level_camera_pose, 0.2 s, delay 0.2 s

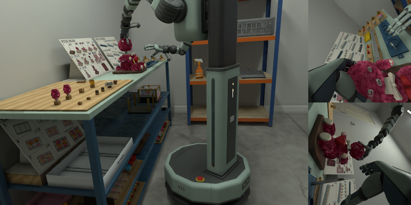R -52 127 1845, -90 38 22, -43 -67 -60, 81, tips 13 -11 103, 18 89 104, 3 89 105, -11 90 102. L -207 43 1697, -5 100 2, 36 4 -93, 81, tips 13 21 97, 18 -92 102, 3 -92 104, -11 -88 103. Base. Camera 1026, -2 28 96, 100 7 0
R487532711410538522457433440081t500500500i500500500m500500500r500500500 L448511674495600502536504407081t500500500i500500500m500500500r500500500 B500500500

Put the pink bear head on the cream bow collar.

L448514674495600502536503407081t499499500i500504501m501505501r500503501
